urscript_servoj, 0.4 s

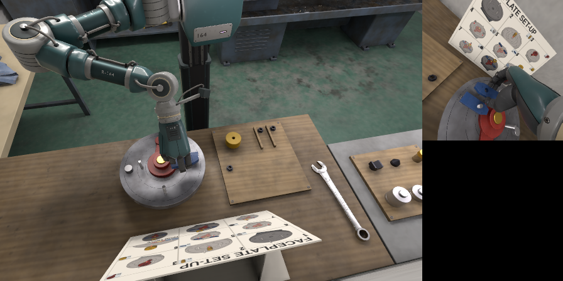R joints 96 66 -108 130 47 -67 78, 478 -188 129, 1 0 -100, 100 -4 1, 23, tips 15 27 124, 24 65 125, 7 65 125, -10 42 56, -22 42 51. Torso joints 749. Base. Camera 840 -230 734, -55 19 -82, 30 95 2
servoj([1.6745, 1.1529, -1.8790, 2.2703, 0.8129, -1.1781, 1.3538])
rq_move(194)
set_thumb([0.015, 0.027, 0.124])
set_index([0.024, 0.065, 0.125])
set_middle([0.007, 0.065, 0.125])
set_ring([-0.010, 0.042, 0.056])
set_little([-0.022, 0.042, 0.051])
set_torso([0.749])
set_base([0.000, 0.000, 0.0000])

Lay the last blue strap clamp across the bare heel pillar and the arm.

servoj([1.6981, 1.4884, -1.8451, 2.3070, 0.9065, -1.1011, 1.0791])
rq_move(233)
set_thumb([0.017, 0.044, 0.119])
set_index([0.023, 0.057, 0.123])
set_middle([0.006, 0.057, 0.122])
set_base([0.000, 0.000, 0.0001])
